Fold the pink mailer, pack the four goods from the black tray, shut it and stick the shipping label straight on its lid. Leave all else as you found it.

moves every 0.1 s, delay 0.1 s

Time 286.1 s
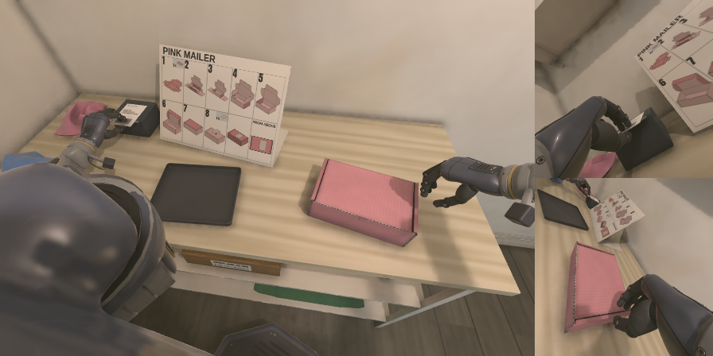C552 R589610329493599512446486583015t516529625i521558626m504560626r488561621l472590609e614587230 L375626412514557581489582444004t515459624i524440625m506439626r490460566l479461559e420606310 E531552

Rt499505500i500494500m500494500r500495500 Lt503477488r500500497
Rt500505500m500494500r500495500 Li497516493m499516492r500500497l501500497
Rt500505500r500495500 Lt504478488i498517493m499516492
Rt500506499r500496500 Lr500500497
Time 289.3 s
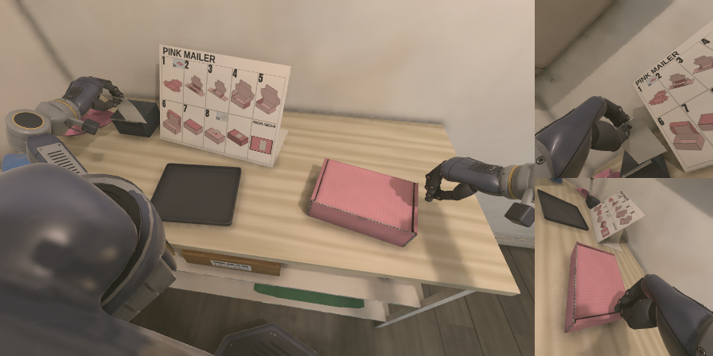C552 R589610329493599512446486583000t513550621i523546624m504551625r488551622l472581609e614587230 L392597399512574566484567428000t515452622i525444624m505443625r490457556l478458551e426615300 E531552

Rl500499500 L549505477493503501500
Rl500499500 L550505479494503501500t503480490i495516492m500514492
Rl500499500 L551503481494503501500
Rl500499500 L551502483494504501500
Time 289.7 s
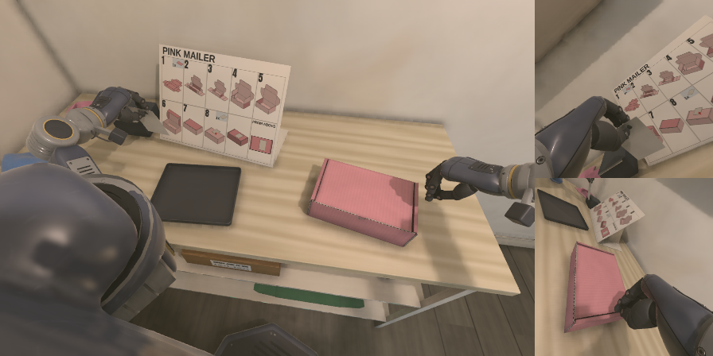C552 R589610329493599512446486583000t513550621i523546624m504551625r488551622l472580609e613586230 L413599388513580558481560422000t515452622i525444624m506443625r490457556l478458551e434622292 E531552

Rl500499500 L550501486494504501500
Rl500499500 L550500487495504501500
Rl500499500 L551500489495504501500
Rl500499500 L551501491495505501500
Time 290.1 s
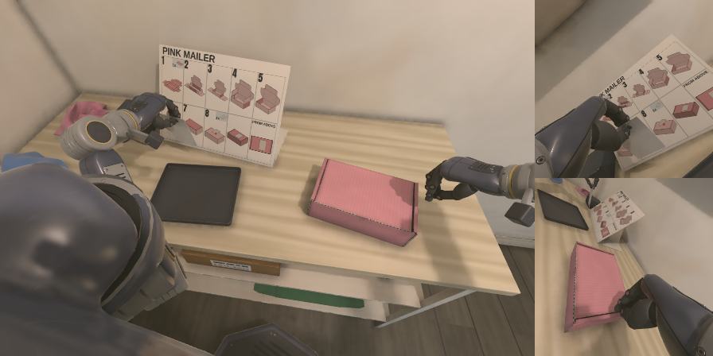C552 R589610329493599512446486583000t513550621i523546624m504551625r488551622l472579609e613586230 L435600382514585551475552419000t516453622i525444624m507443624r490457556l478458551e442626288 E531552

Rl500498500 L551501490496505501500
L551499488497504501500
L552498487498503500500
Rl500498500 L553496487499503500500
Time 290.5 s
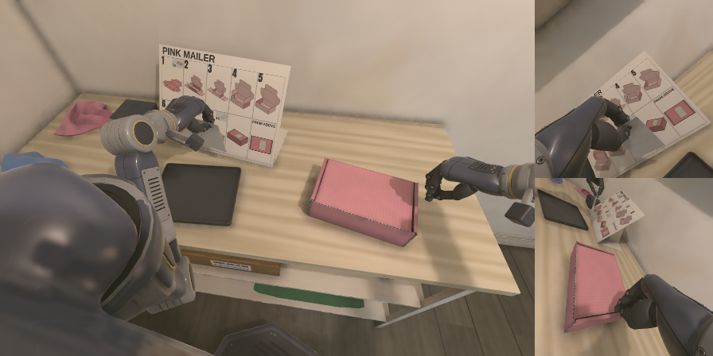C552 R589610329493599512446486583000t513550621i523546624m504551625r488551622l472577609e613586229 L458600377515588544469547417000t516453622i525444624m507443624r490457556l478458551e446627286 E531552

L552495488500503500500
L551494489501503500500e503499503
Rl501498500 L550494488501503499500
L550493487501503499500
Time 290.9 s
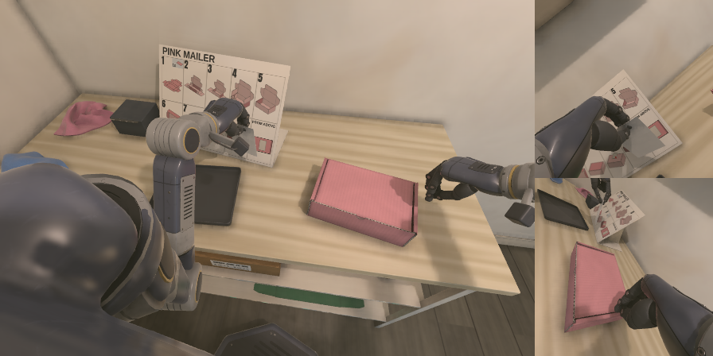C552 R589610329492599512446486583000t513550621i523546624m504551625r488551622l472575609e613587230 L481599372517589543466546418000t516453622i525445624m507443624r490457556l478458551e449627286 E531552

L550493485501502499500
Rl500499500 L550493485502501499500
Rl500499500 L550496484504501498500
L550499483506500498500
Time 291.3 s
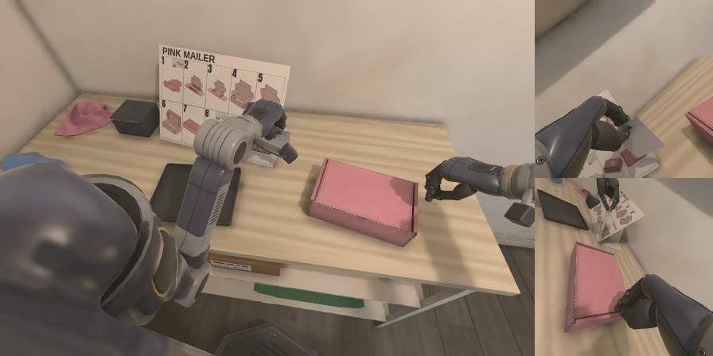C552 R589610329493599512446486583000t513550621i523546624m504551625r488551622l473574609e613587230 L503596366519588544464548420000t516453622i525445624m507443624r490457556l478458551e452626290 E531552

Rl500499500 L550501482506499497500
Rl500499500 L549500482507499497500e511498508
Rl500499500 L548500482507499497500e512496512
Rl500499500 L548501483507499497500t504481490i495516492
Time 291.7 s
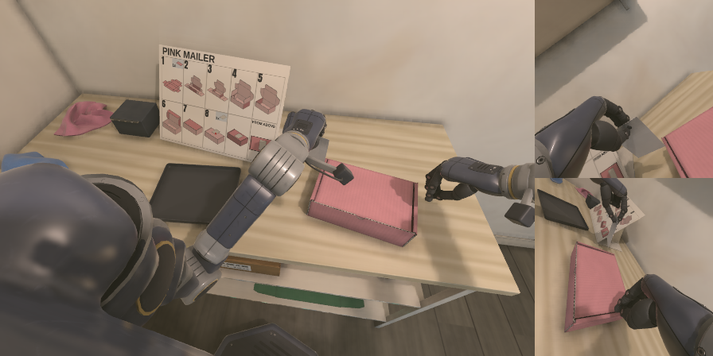C552 R589610329492599512446486583000t513550621i523546624m504551625r488551622l473573609e613586230 L528596359522582553467558425000t516453622i525445624m507443624r490457556l478458551e459626293 E531552

Rl500499500 L548501484507500497500
Rl500499500 L548500484507500497500
Rl500499500 L548501484507499497500
Rl500499500 L548502484507499497500
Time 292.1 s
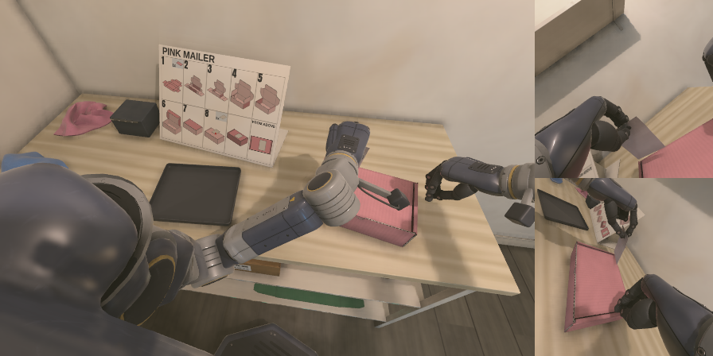C552 R589610329493599512446486583000t513550621i523546624m504551625r488551622l472572609e613587230 L548596353524576561470565431000t515453622i523444624m507443624r490457556l478458551e466623298 E531552

Rl500499500 L535501487505499497500
Rl500499500 L515500494
Rl500499500
Rl500498500 L497499500
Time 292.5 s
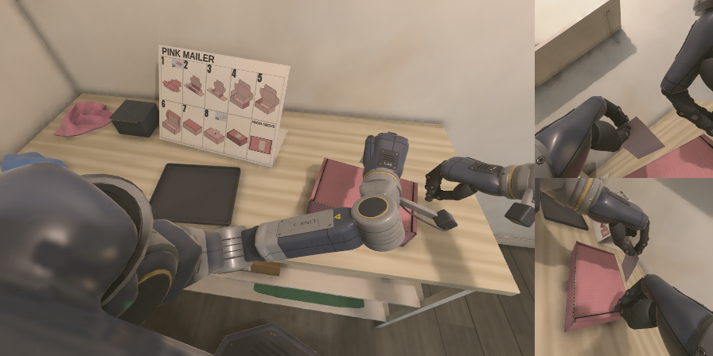C552 R589610329492599512446486583000t513550621i523546624m504551625r488551622l472571609e613587230 L563596348526570566473571435000t515453622i523444624m507443624r490457556l478458551e474620302 E531552

hold
R496500508500499500500 L496505500500498499500
R492502520500498500500l500498500 L494513500499495499500
R488503527500497500500 L493518498499494499500e496503496
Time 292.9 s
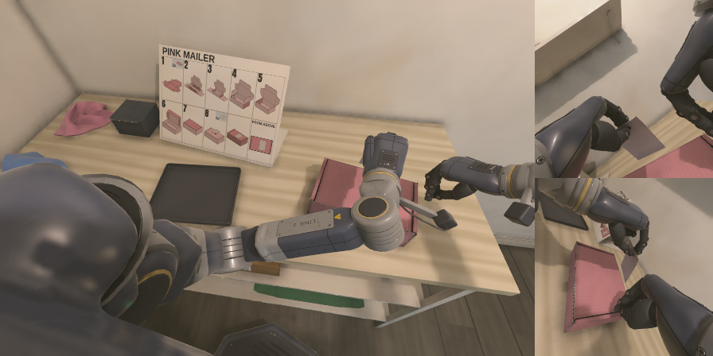C552 R588610330492599512446486583000t513550621i523546624m504551625r488551622l472569609e613586231 L562597348526570567475571435000t515453622i523444624m507443624r490457556l478458551e474620301 E531552

R486503529500497500500 L494517497
R486503527500497499500l501498500 L495516493
R487502525500498499500 L494516487498500500500
R491501517501499500500 L493515484i497515493
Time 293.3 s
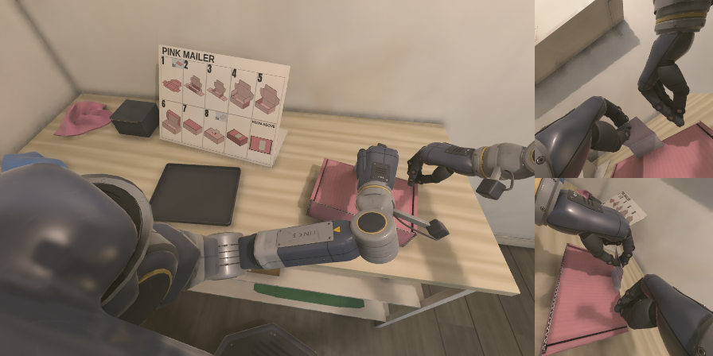C552 R583612342492599511442486580000t513550621i523546624m504551625r488551622l472567609e610584243 L560605346523571567479571433000t515454622i523445624m507444624r490457556l478458551e472622298 E531552

R496500507501499500500l500498500 L494515484499500501500
R497500501 L494515485499500501500
R494501499 L494515487
R482505500l500498500e499500502 L494515489499500500500
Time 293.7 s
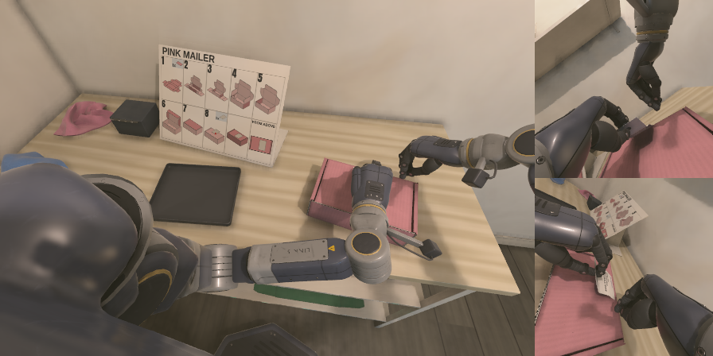C552 R581612347492599511440486579000t513550621i523546624m504551625r488551622l472565609e608583248 L557612340522572566478569431000t515454622i523445624m507444624r490457556l478458551e468625293 E531552

R469510502 L495514490498500500500
R462512503 L496512491
R462513503l500498500 L496511492499500501500
R471513502 L497507494499500501500
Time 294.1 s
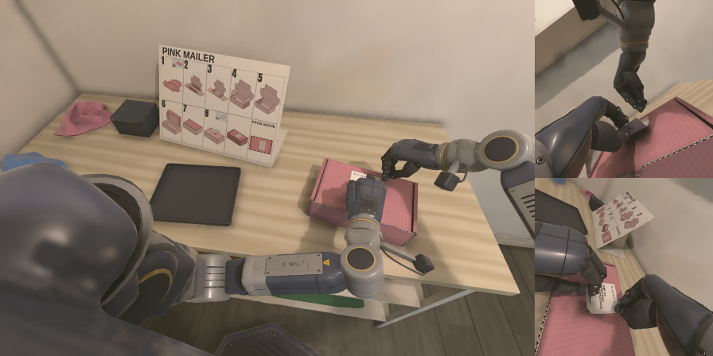C552 R570616348492599511440486579000t513550621i523546624m504551625r488551622l472563609e606585249 L556618336522573564478568430000t515454622i523445624m507444624r490457556l478458551e465627288 E531552

R484514500l501498500 L498503497
R494514499l501498500
R498513499
R500509499l500498499
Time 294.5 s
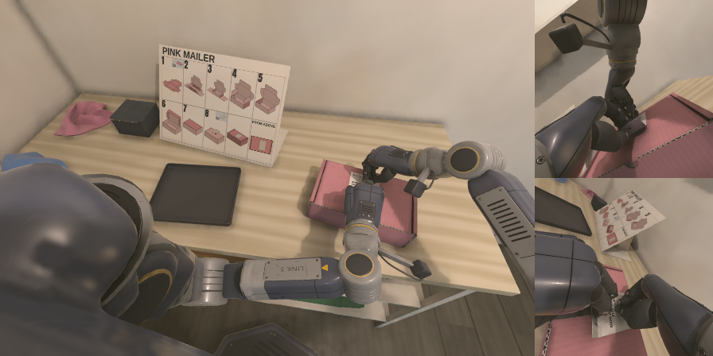C552 R562622349492599511441486579000t513550621i523546624m504551625r488551622l473561609e604588251 L555620334521574564478567429000t515454622i523445624m507444623r490457556l478458551e464627287 E531552

R500508498
hold
hold
hold
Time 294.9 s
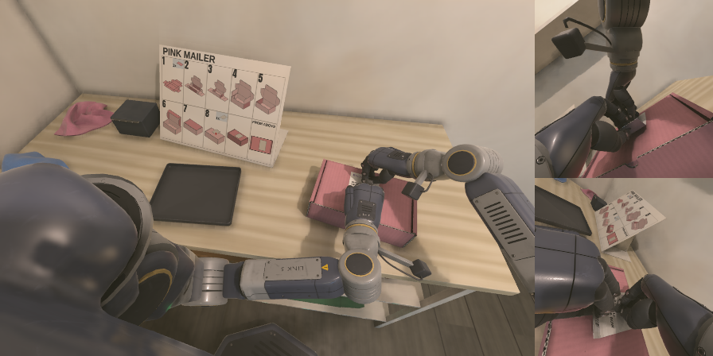C551 R562623349492599513441485579000t514550621i523546624m504550624r488551622l473559608e603589251 L555620335521574564478567429000t515454622i523445624m507444623r490457556l478458551e464627287 E531552

hold
L499500500
hold
hold
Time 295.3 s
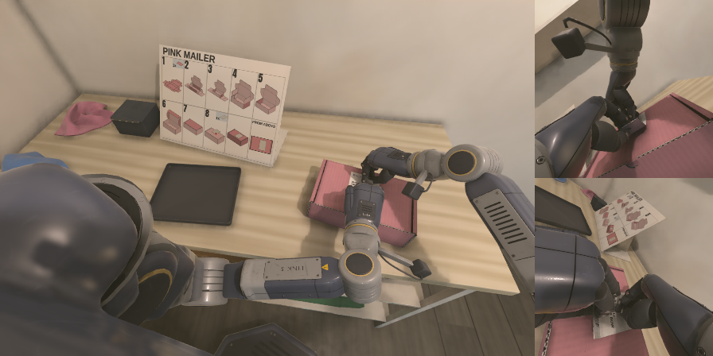C551 R562623349492599513441485579000t514550621i523546624m504550624r488551622l473559608e603589251 L555620335521574564478567429000t515454622i523445624m507444623r490457556l478458551e464627287 E531552

Lt504480490i498513494m498511494
L499498500t502490496i499507497m499506497
L499497500t500501500i499500500m501500500
L499497500t500502500i500498500m501498500
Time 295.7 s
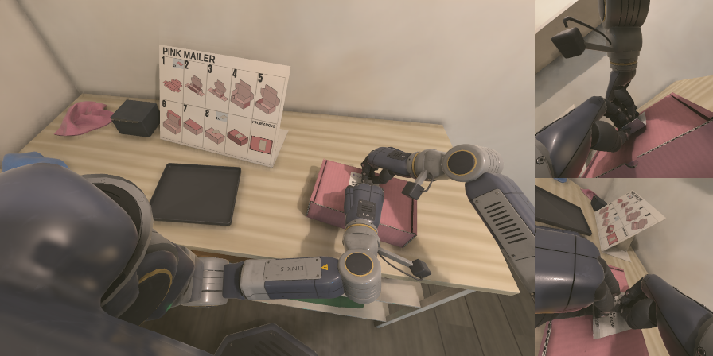C551 R562623349492599513441485579000t514550621i523546624m504550624r488551622l473559608e603589251 L555620335521574564478567429000t515455622i523445624m506444624r490457556l478458551e464627287 E531552

L499497500t500503500i500497500m500497500
L498497496t500503500i500496500m500496500
L496497491t500512501i500492501m500492501r500501502l500501502
Rm501493497 L495498487t499515501m500494501r500501503l500501503
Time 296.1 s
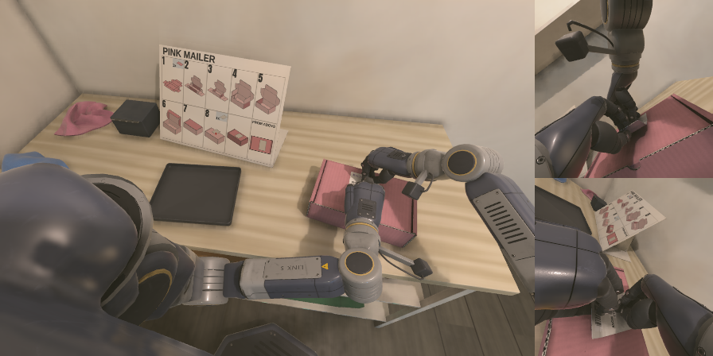C551 R562623349491599513441485579000t514550621i523546624m504550624r488551622l473559608e603589251 L555619334521574564478567429001t516458623i523442624m507441624r490457556l478458551e464627288 E531552

L493496484t499517501i501495501m499495501r500502507l501502506
L492494481500502500500t498515501r500500505l500500504
L490491482498503501500t498512501i501499501r500501503l500501502
L485484491494507503500t498510500r500500502l500500502
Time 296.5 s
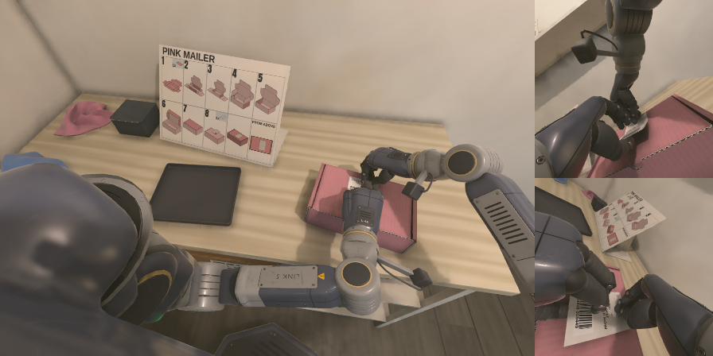C552 R561623349491599512440485579000t514550621i523545624m504549624r488551622l473559608e603589250 L552618329521574563477567429022t516472624i523435625m507435625r490459562l479460556e462628284 E531552

L480479503491511505500t499500500i500499500
L477479517490513506500t500494500r500500502
L476481527491513506500r500500502l500500502
L475485536491513506500t500495500
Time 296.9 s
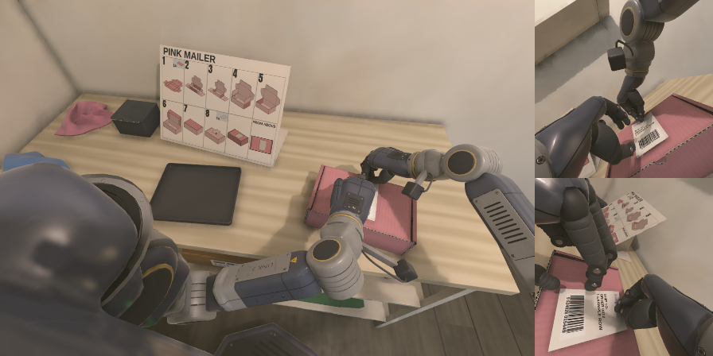C551 R562623349491599512440485579000t514550621i523546624m504550624r488551622l473559608e604589251 L545611330525583551463556426028t515477624i524434625m507434625r490459564l478460557e458629280 E531552

L474489543492512507500r500500502
L473491545492512507500t500499500e499492536
L473491545491512507500l501501501
L473491545491512507500
